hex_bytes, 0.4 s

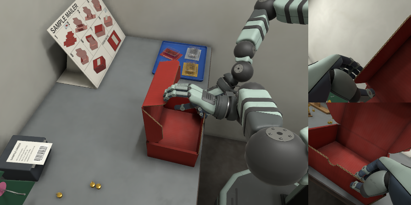R 189 682 572, -9 91 -41, -97 0 23, 0, tips 13 32 104, 18 42 105, 1 42 104, -11 43 102. L 61 501 473, -81 55 19, 53 84 -12, 45, tips 12 -11 104, 18 -67 105, 3 -70 105, -10 -68 102. Base. Camera 1504, 1 73 68, 100 -2 0

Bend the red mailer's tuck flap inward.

8047FE801800800800FFF8008008008008008008008008008008008007C081668064081680B71E800800800800800800800800800800800800800800800
